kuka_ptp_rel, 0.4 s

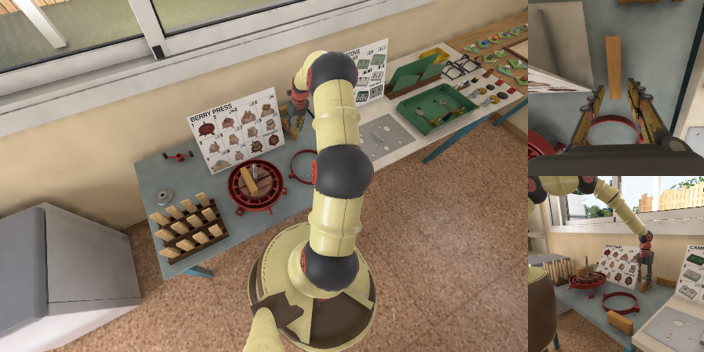R joints 23 41 26 67 0 45 152, 674 -265 834, 0 0 -100, 9 -100 0, 46. Torso joints 234. Base. Camera 40 163 1707, 43 -18 -88, -38 -93 0

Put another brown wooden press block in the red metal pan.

PTP_REL {A1 0.02, A2 1.46, A3 0.35, A4 -0.67, A5 0.07, A6 -1.03, A7 -0.09}
GRIP(6.4)
